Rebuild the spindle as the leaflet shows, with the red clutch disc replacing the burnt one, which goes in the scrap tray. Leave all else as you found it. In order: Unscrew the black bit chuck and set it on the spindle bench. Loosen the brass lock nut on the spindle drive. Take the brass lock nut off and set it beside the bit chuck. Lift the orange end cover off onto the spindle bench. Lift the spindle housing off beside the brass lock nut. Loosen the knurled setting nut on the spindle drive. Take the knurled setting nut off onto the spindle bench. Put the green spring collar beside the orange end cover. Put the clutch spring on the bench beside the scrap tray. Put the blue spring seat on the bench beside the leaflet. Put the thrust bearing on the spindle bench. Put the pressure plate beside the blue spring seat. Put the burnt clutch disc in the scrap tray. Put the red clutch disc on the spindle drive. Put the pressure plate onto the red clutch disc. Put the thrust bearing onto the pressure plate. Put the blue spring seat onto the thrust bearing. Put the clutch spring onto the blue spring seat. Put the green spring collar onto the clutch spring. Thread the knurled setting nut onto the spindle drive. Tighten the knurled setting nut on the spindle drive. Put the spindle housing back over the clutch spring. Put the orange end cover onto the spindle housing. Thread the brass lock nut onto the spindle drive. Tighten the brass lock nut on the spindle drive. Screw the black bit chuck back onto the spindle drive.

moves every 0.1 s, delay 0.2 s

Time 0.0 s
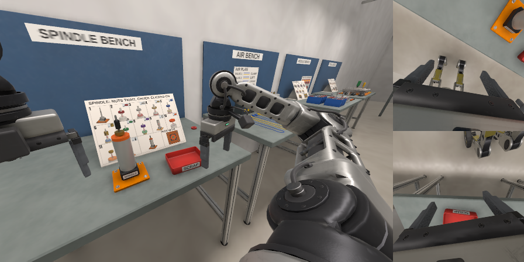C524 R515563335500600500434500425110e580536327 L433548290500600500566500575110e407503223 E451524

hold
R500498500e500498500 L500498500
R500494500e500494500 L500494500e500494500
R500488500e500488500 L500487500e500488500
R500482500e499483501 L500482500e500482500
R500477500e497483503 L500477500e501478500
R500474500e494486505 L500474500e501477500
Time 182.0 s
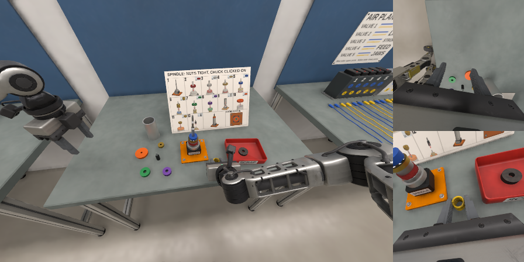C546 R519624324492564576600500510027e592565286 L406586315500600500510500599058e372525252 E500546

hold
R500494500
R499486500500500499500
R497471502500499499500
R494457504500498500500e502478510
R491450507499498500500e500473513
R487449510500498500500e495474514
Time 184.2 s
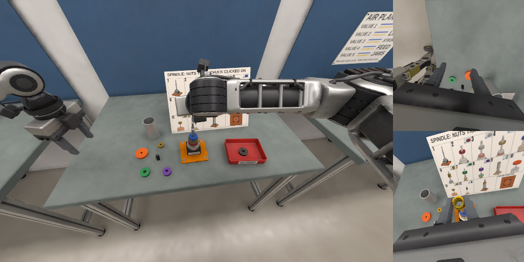C546 R495568340485565575598500520027e575537302 L406587315500600500510500599058e372525252 E500546

hold
R499502500
R498504500
R499506500
R499510500
R500521500
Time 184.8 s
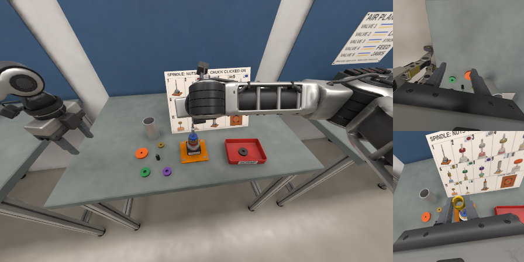C546 R495570340485564575598499520027e575538302 L406587315500600500510500599058e372525252 E500546

R500532499
R500542500
R500547500
R500542499
R499532499
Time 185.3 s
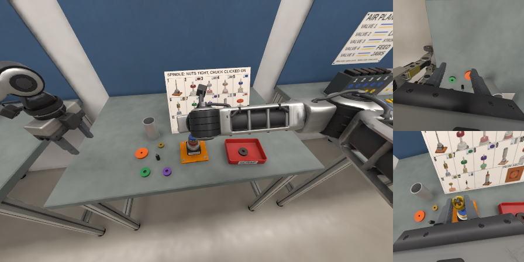C546 R495588340485565575598499520027e575547301 L406587315500600500510500599058e372525252 E500546

R499518499
R500507500500500501519
hold
R501501500
hold
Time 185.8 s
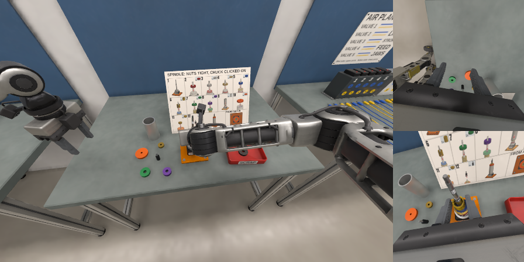C546 R494598340485564575598500520046e574552300 L406587315500600500510500599058e372525252 E500546

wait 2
R503494487500502499540 L513506499500501500508
R507488475500504499540 L528513497
R517481476500506500540 L541519495500502500500
R528477484500507500528 L548523495500502500500
R539476496500508500500 L549526495500503500500
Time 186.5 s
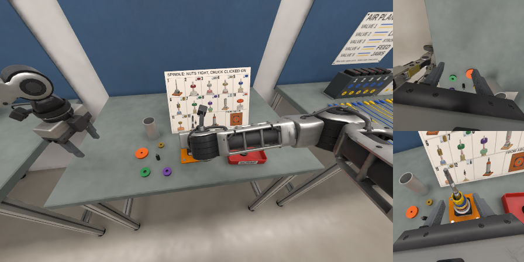C546 R497594333488564576599500516091e576552299 L414590315500600500511500599066e374525257 E500546

R546475506499509500500 L547528496500503500500e517500534
R548475513499509500500 L543531497500503499500e521503535
R548477517500509500500 L539534497500503499500e522508533
R547479519500509500500 L529536497e520514527
R547478520500509500500 L519534498500502500500e516515520
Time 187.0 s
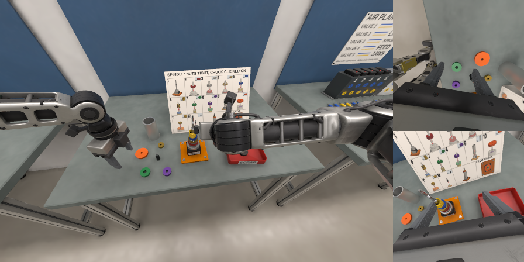C546 R519581335499565576600500501110e593543293 L438606312500600500517500599066e384526276 E500546

R547479521500509499500 L509525499e509511511
R547480521500510499500 L503515499e504506503
R546480522501509500500 L500508499
R546480522500509500500 L499505500
R546479522500509500500
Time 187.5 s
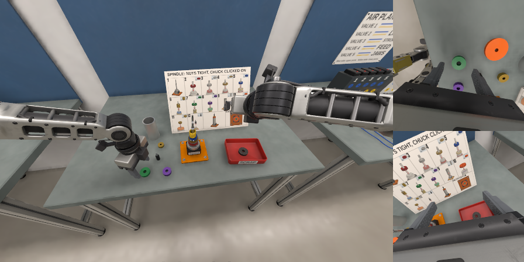C546 R544570346512565575599500484110e608536282 L446619311500600499519501598066e389531282 E500546

R544480521500508500500 L500501500
R536485518500506500500
R525489513
R512494507
R504498502501501499500
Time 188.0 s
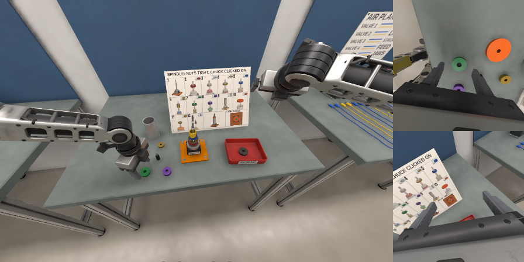C546 R566560357522565573596500471110e614532276 L446620311500600500519500598066e389532282 E500546

hold
R499501500500500500500
Re501496500
hold
hold
